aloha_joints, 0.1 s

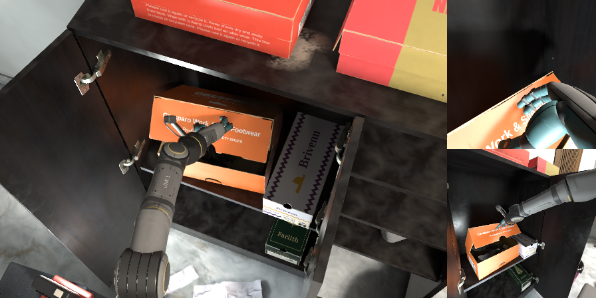R joints -12 19 6 99 -73 25 148, 629 112 296, 61 43 -67, 56 -83 -2, 52, tips 13 6 104, 18 71 106, 2 71 105. Torso joints 263. Camera 21 -247 1424, 43 23 -88, 38 -92 -6
[-0.202, 0.323, 0.099, 1.735, -1.274, 0.441, 2.590, 0.65, 0.013, 0.006, 0.104, 0.018, 0.071, 0.106, 0.002, 0.071, 0.105, 0.263]

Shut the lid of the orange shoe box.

[-0.241, 0.325, 0.080, 1.830, -1.339, 0.475, 2.672, 0.69, 0.013, 0.006, 0.104, 0.018, 0.072, 0.105, 0.002, 0.078, 0.107, 0.263]
